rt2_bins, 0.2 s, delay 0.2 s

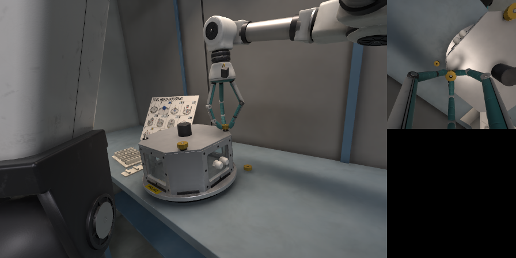R 447 -273 180, 0 0 -100, 55 83 0, 23, tips 0 -19 199, 14 9 199, -15 9 199. Base. Camera -143 -169 328, 97 1 -25, -2 -99 -10

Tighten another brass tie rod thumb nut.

0 127 128 127 127 128 214 217 128 126 128 131 130 129 124 131 129 128 128 128
